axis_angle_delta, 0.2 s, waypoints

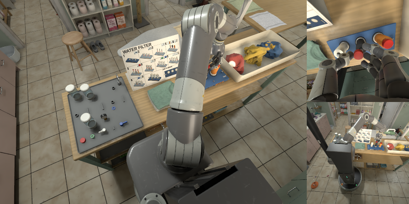R 480 -522 171, -1 1 -100, -31 -95 -1, 27, tips 0 -24 175, 30 21 177, 0 26 178, -30 22 177. Base. Head -26 60. Camera 0 126 895, 45 -22 -87, -44 -90 0

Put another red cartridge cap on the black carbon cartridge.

position: -0.1 -1.1 -0.3; rotation: -0.85 -0.52 -0.05 0.5; gripper: 1.3; thumb: 0.0 0.3 -0.2; index: 0.0 0.0 0.0; middle: 0.0 -0.5 -0.1; ring: 0.0 0.0 0.0
base: 0.0 0.0 0.0
